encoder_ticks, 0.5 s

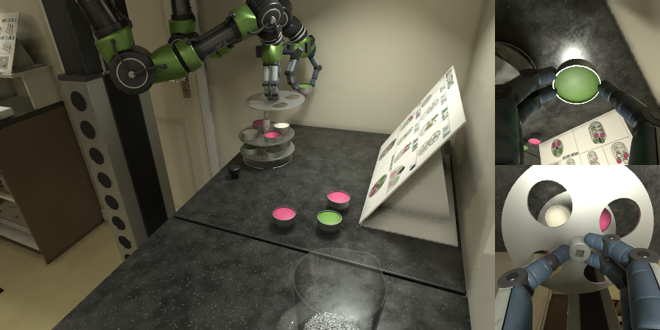R joints -37 11 103 33 -92 126, 420 107 1074, 1 -2 -100, 15 -99 2, 12, tips 0 -15 144, 12 16 146, -12 13 146. L joints 9 -10 121 -21 -76 -142, 449 307 1049, 7 -6 -100, 69 73 1, 45, tips 0 32 145, 12 -30 146, -12 -30 146. Torso joints 816. Base. Camera 771 -762 1353, -41 78 -48, 90 43 -7
1626,2169,3222,2425,999,3484,12,0,-15,144,12,16,146,-12,13,146,2148,1936,3427,1814,1185,436,45,0,32,145,12,-30,146,-12,-30,146,816,0,0,2048

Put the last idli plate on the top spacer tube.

1599,2133,3245,2440,987,3445,0,0,3,136,12,2,140,-12,-2,140,2148,1937,3426,1813,1185,436,30,0,20,143,12,-21,144,-12,-21,144,816,0,0,2048
